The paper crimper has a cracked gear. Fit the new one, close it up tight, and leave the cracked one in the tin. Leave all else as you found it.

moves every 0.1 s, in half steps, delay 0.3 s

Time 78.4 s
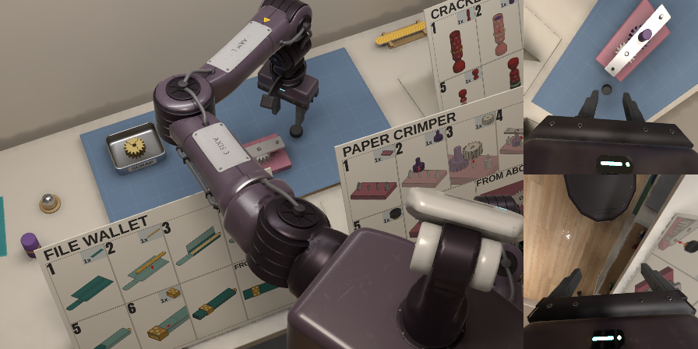C559 R586862415500600500420500560110e594839330 L508864505500600500410500544044e468778447

L502532499502486499500
L501522496502494499500
L499508496
hold
hold
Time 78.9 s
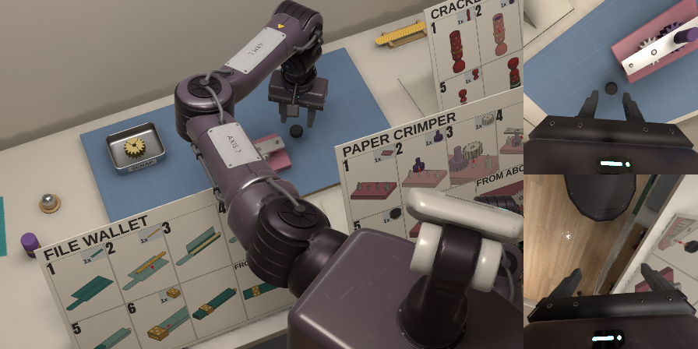C559 R586862415500600500420500560110e594839330 L510874506500600500402500522044e472781448

L501498497500500500496
L501508496
L501518496
L499524496
L499526498
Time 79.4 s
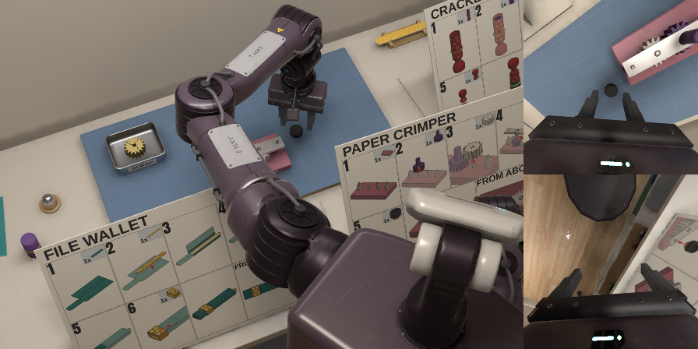C559 R586862415500600500420500560110e594839330 L511875507500600500402500522040e472782448

L499520498
L501514497500500500481
L501506497
hold
hold
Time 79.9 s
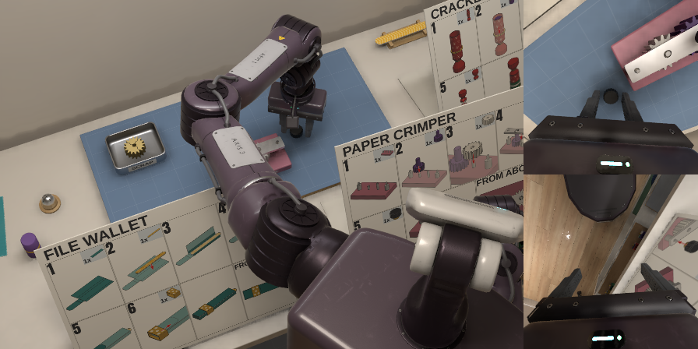C559 R586862415500600500420500560110e594839330 L510881507500600500402500522027e474784449

L501482496500498500494
L501458496500496500500
L499436496500494500500
L497428492500490500500
L491438486500488500500
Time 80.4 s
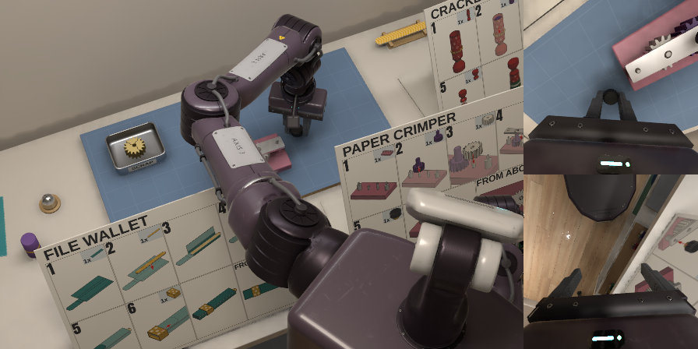C559 R586862415500600500420500560110e594839330 L511878507500600500402500520027e473783448

L484454476500488500500
L471472463500488500500
L459488452500488500500
L462500454500488500500
L471508463500490500500
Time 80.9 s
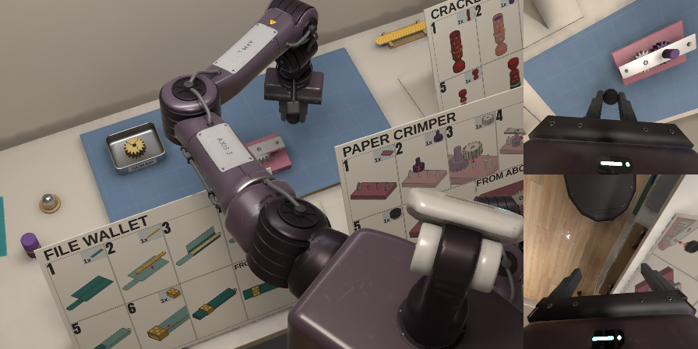C559 R586862415500600500420500560110e594839330 L505863501500600501400500508027e464777445

L485512480
L497510491
L501508497
L501508497
hold
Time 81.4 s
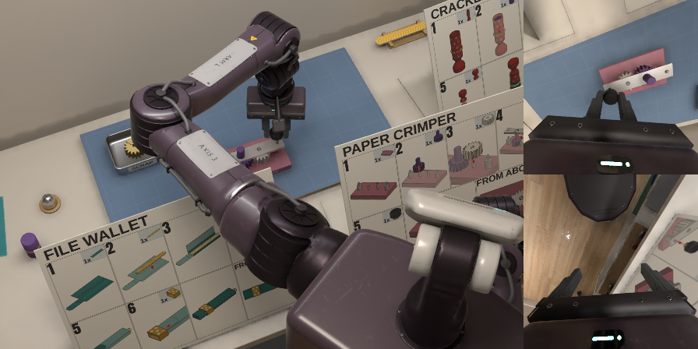C559 R586862415500600500420500560110e594839330 L500866494500600500400500503027e456775440

L499500496
hold
L501498497
hold
hold
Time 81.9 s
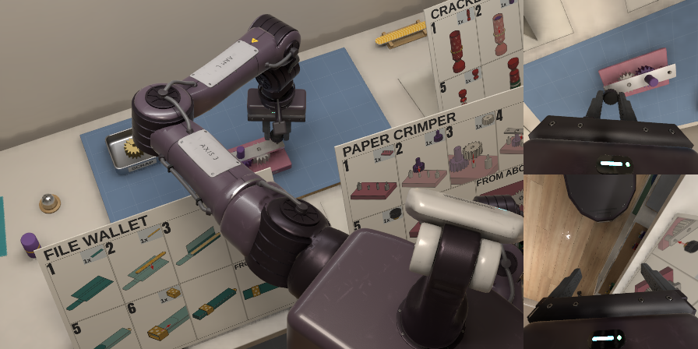C559 R586862415500600500420500560110e594839330 L500867494500600500400500503027e457775440

hold
L501500497
L501504497
L501506496
L501506496
L499508498
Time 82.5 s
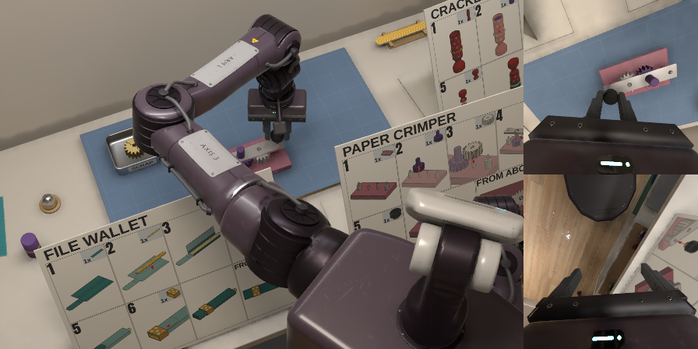C559 R586862415500600500420500560110e594839330 L500868495500600500400500503027e457775440

L499506498
hold
hold
L499502498500512500500
L499502498499532498500
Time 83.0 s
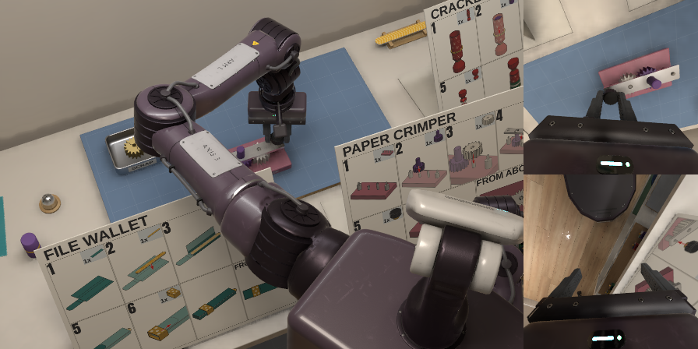C559 R586862415500600500420500560110e594839330 L500869494500600500400500503027e457776440

L501502497500564500500
L501502497500592500500
L501502497499604498500
L501502497500606500500
L501502497500606500500
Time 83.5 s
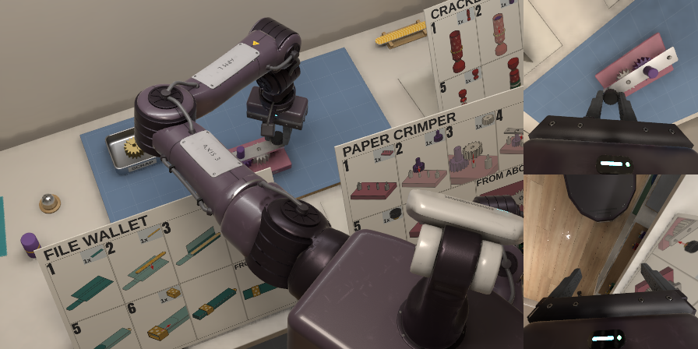C559 R586862415500600500420500560110e594839330 L500869494500600500416500555027e457776440

L501502497499608498500
L501502497500608500500
L501500497500608500500e506494504
L501500497500606500500
L501500496500606500500
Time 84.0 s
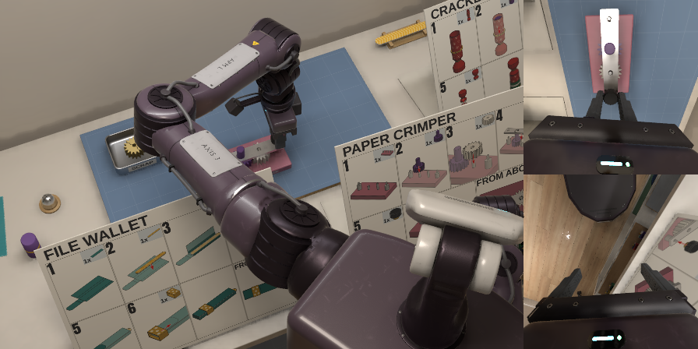C559 R586862415500600500420500560110e594839330 L500869494500600500492500600027e457775440

L501500496500608500500
L501500496500608500500
L501500497500606500500
L501500497500606500500
L499500498500606500500
